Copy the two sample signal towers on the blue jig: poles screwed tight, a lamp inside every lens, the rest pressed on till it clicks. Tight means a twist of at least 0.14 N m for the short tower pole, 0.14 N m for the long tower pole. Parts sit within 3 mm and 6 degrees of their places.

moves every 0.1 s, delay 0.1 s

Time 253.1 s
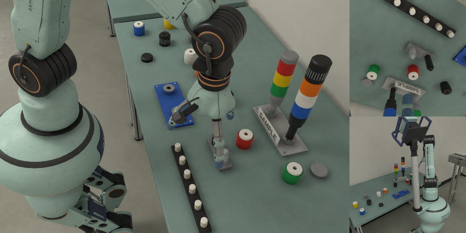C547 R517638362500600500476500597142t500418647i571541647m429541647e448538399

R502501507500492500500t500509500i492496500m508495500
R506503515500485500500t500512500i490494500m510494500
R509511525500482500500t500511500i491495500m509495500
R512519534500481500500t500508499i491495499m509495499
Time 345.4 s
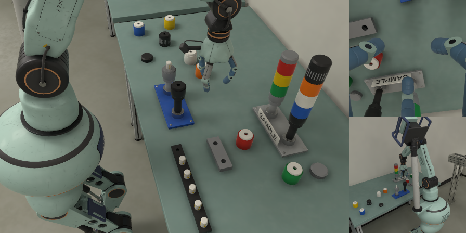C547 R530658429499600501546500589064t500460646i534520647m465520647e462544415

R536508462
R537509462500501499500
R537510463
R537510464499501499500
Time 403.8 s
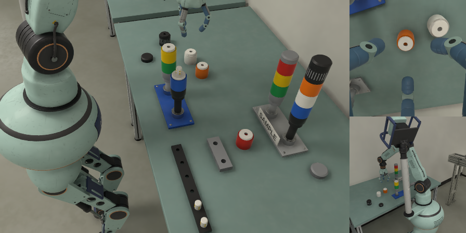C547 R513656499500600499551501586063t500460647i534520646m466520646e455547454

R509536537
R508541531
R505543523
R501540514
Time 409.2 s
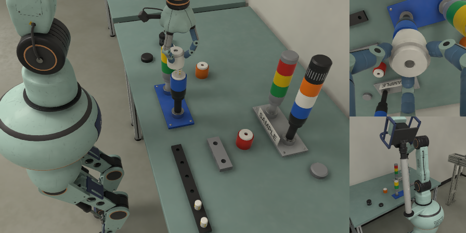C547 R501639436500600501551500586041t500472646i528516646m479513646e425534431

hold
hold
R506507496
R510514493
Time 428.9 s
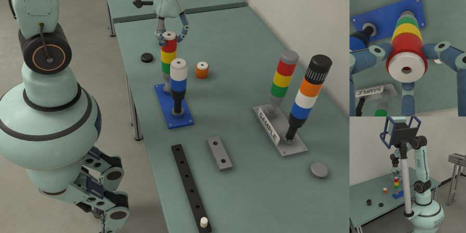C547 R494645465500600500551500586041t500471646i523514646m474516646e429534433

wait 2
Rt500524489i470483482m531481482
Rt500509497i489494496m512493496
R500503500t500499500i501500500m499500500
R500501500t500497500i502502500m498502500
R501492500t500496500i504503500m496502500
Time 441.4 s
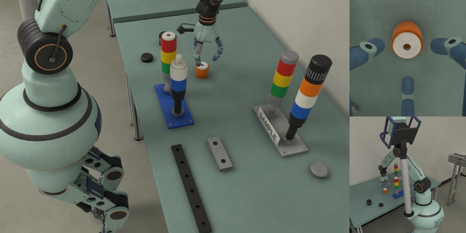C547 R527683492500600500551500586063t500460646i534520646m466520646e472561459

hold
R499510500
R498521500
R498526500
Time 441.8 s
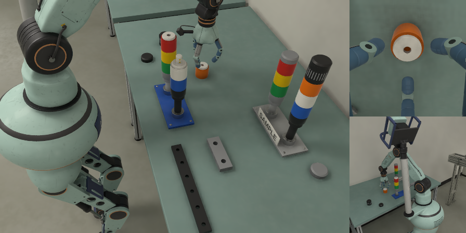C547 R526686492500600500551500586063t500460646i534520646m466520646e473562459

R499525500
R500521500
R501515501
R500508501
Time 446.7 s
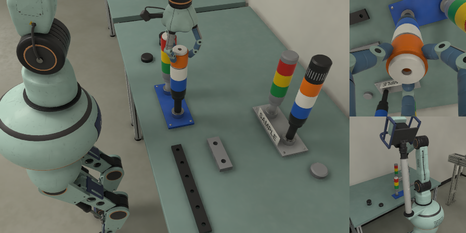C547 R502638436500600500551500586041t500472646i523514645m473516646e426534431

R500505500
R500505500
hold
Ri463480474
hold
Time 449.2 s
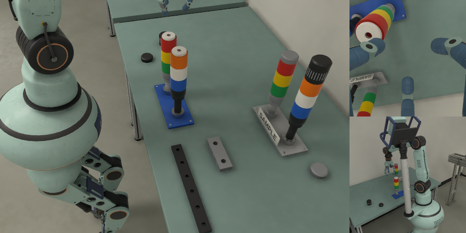C547 R497627484500600499551501586064t500461647i534520646m465520647e431535435

R492535548
R493537547
R494537545
R495537544
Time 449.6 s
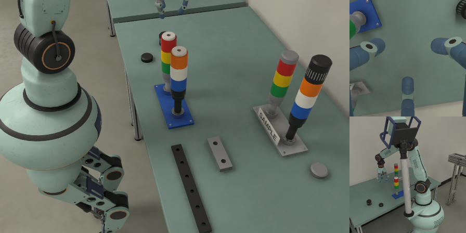C547 R493642504500600500551501586064t500461647i534520646m465520647e441540448

R495536544
R495536544
R494538542
R494540540
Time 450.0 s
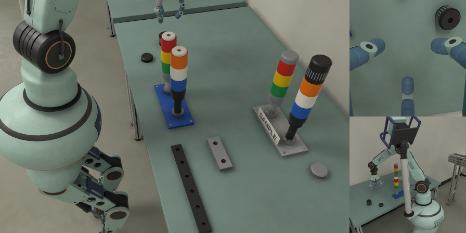C547 R491657523500600500551501586064t500461647i534520646m465520647e449548464

R495541538
R496539534
R496535529
R497528520
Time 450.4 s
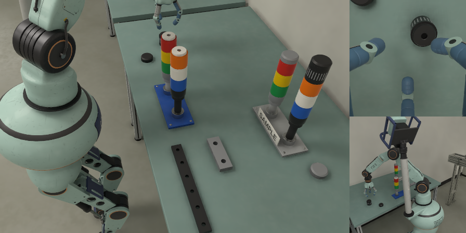C547 R489676541500600500551501586064t500461647i534520646m465520647e455563482

R498519511
R500510504
hold
hold
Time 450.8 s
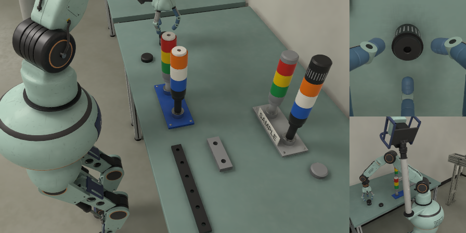C547 R488683546500600500551500586064t500461647i534520646m465520647e456567485

hold
R500510500
R500519500
R500524499
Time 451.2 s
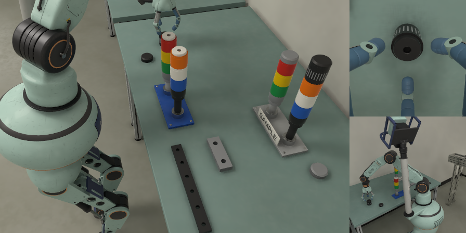C547 R488684545500600501551500586064t500461647i534520646m465520647e456567486

R499525499
R499520500
R500514500
R500507500
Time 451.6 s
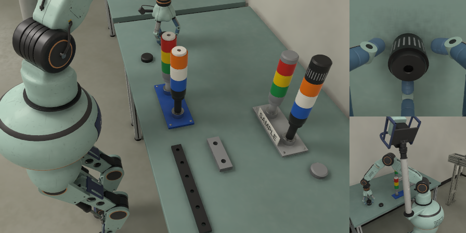C547 R488695545500600500551500586064t500461647i534520646m465520647e458573489

hold
hold
Rt500506500i496498500m504498500
hold
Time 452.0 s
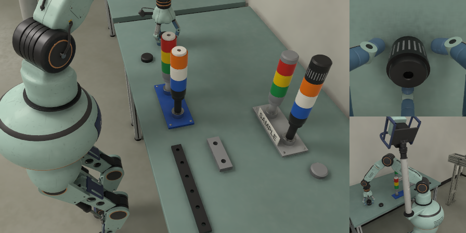C547 R488696545500600500551500586063t500461647i534520646m465520647e459573490

Rt500506500i496498500m504498500
Rt500506500i496498500m504497500
Rt500506500i496497500m504497500
Rt500506500i496497500m504497500
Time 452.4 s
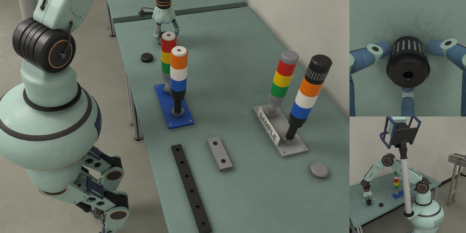C547 R488696545500600501551500586049t500470647i529517646m471517647e459573490

Rt500501499i496498500m500500499
Rt500500499i499499500m499500500
Rt500514495i485491494m517490494
Rt500527488i471483484m532481483
R500498500t500535481i461478473m541476472
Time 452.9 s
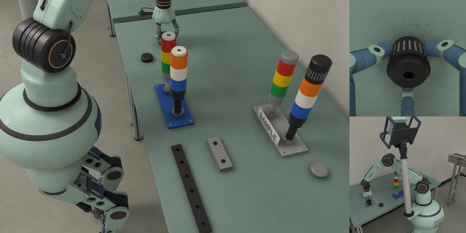C547 R488696545500600501551500586046t500471646i526515646m471517646e459573490

R501489500
R501479498
R501466492t500532482i463478474
R502457484499500500500t500532483
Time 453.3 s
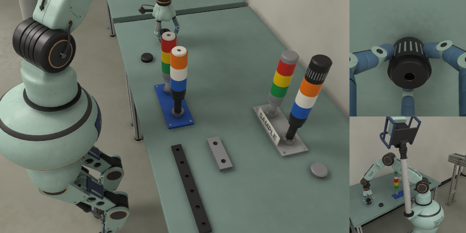C547 R489692545500600501551499586042t500474646i525515646m472517646e458571488

R504453478
R505453474
R506456470
R506458466
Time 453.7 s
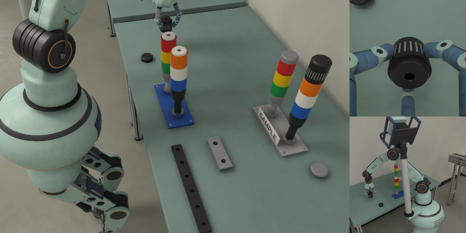C547 R490672536500600500551500586042t500474646i525515646m472517646e454558476

R506460461
R506463459
R505466458
R504467456i462479474m540475472
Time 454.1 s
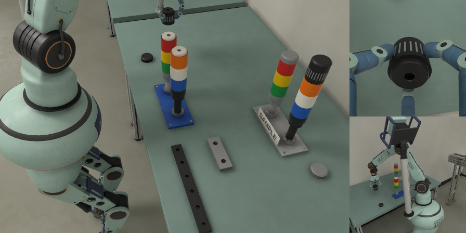C547 R492655520500600501551499586042t500474646i525514646m472517646e448546461

R504468456
R505469456
R506471454
R506473452
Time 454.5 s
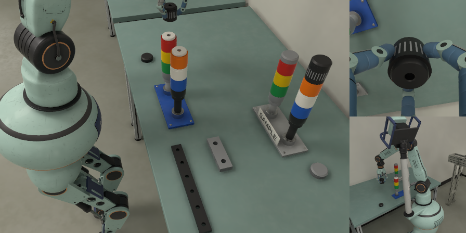C547 R494641501500600501551499586042t500474646i525515646m472517646e440539446

R507473452
R508472452
R508473452t500531483i462480474m540474472
R507475451
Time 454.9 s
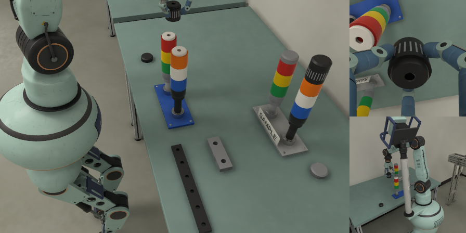C547 R497629480500600501551499586042t500474646i525514646m472517646e430535434

R507478448
R507481445
R506485446
R505490450
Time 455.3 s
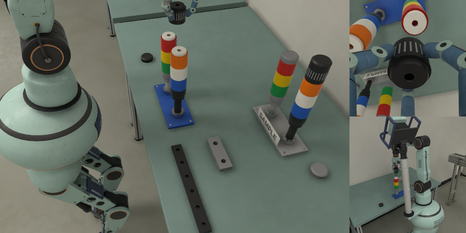C547 R500619458500600501551499586042t500474646i525514645m472517646e421533429

R504500456
R504509463
R503515476
R502517489i462481474
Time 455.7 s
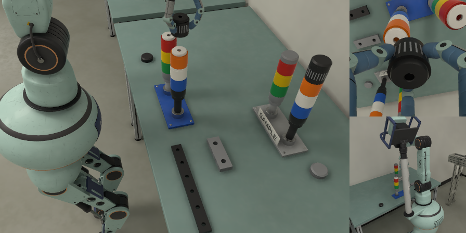C547 R502618439500600501551499586042t500474646i525514645m472517646e418533430

R501512496
hold
R500500500
hold
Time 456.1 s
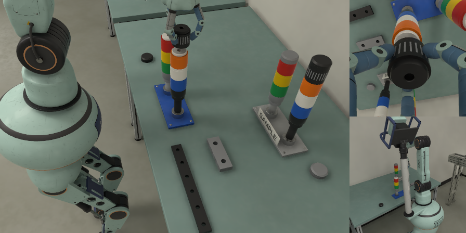C547 R502623436500600500551500586042t500474646i524515645m472516646e420533430

R500501500
R499508499
R498514498
R498512498
R499507499
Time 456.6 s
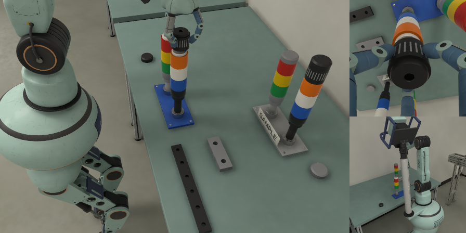C547 R502626436500600500551500586042t500474646i524515645m472516646e421533430

R500505500
R501505501
R501505501
R500505500t499531484i462482474m540475472
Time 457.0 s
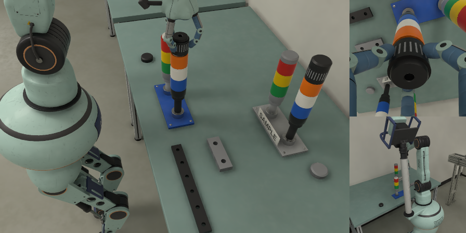C547 R502629435500600500551500586042t500474646i524514645m472516646e422533430

hold
hold
hold
Rt500516494i479490491m523486490
R500502500t500501500i499500500m501500500
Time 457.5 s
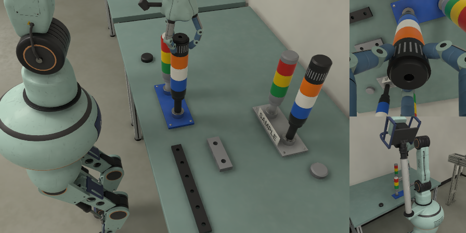C547 R502630435500600500551500586043t500473646i524515645m471516646e422533430

R500501499t500498500i502501500m499501500
R501499499t500496500i503502500m497502500
R501491499t500489500i508504500m493504500
R500480500t500487500i509505501m492504500
R499469504t500492500i508504501m497502500
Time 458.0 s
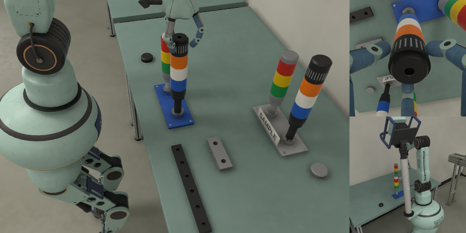C547 R502627435500600500551500586057t500465646i530518646m466520646e421533430

R497467510i503502500m501500500
R493478523
R489495536i499499500
R486509542
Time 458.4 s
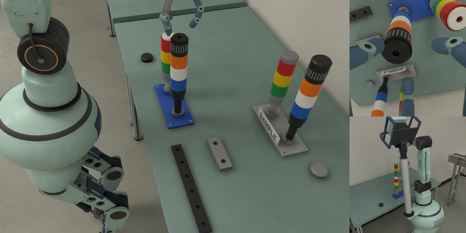C547 R500616442500600499551500586065t500460646i535520646m465521646e416533429

R484519542501500501500
R483524543
R483526544
R483530544
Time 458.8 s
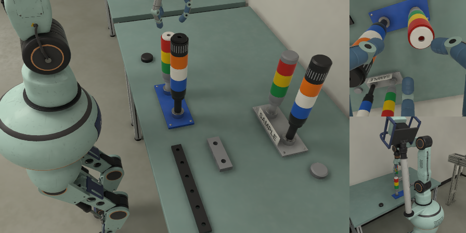C547 R493624461500600499551501586064t500460646i535520646m465520647e417533428

R483534543
R483535542
R483535541
R485535540
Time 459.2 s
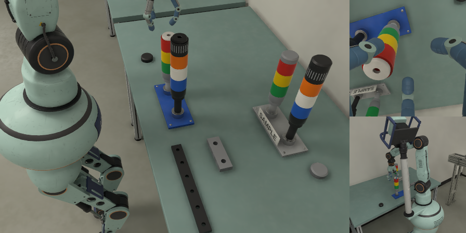C547 R485638479500600499551501586064t500460646i535520646m465520647e425534431

R487536539
R487536539
R486537538
R486539535
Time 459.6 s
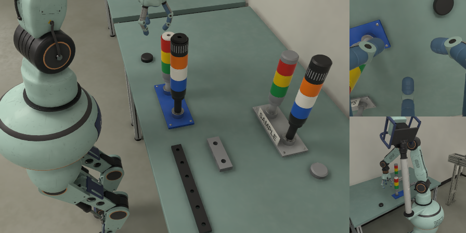C547 R479653496500600499551501586064t500460646i535520646m465520647e435537442

R486542533
R488544532
R490546530
R492545524
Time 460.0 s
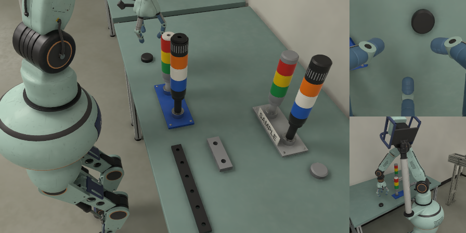C547 R474672511499600499551501586064t500460646i535520646m465520647e444544458

R494542517
R496532509
R498522504
R499511501
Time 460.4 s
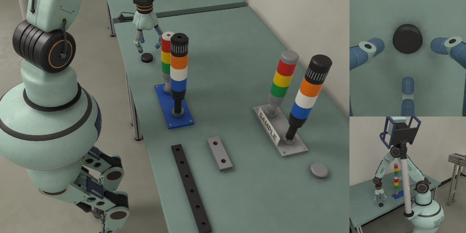C547 R471688517499600500551501586064t500460646i535520646m465520647e450554473

hold
hold
hold
R500508499
R499516498
